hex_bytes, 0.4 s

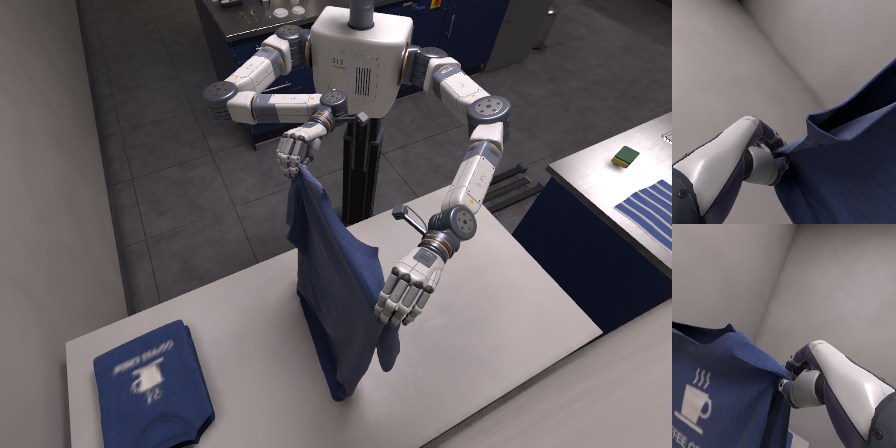R -92 620 592, -24 60 -76, -50 -75 -43, 0, tips 16 51 119, 19 60 126, 3 56 125, -12 52 122, -27 55 109. L 83 619 254, -49 60 -63, 37 80 47, 0, tips 14 -49 120, 19 -58 126, 4 -59 125, -12 -52 122, -27 -54 109. Base. Camera 1183, 0 81 59, 100 0 0

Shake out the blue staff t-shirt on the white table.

8664E88568527E37F9FFF800800800800800800800800800800800800800800800738B0080B79F80F800FFF800800800800800800800800800800800800800800800800800800
